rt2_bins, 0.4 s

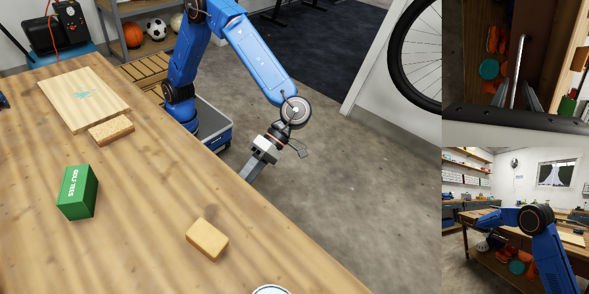R 1007 -367 69, 1 -76 -65, 0 -65 76, 36. Camera 1265 -701 691, -49 48 -73, 67 74 4

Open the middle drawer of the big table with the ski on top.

0 128 128 128 128 128 128 253
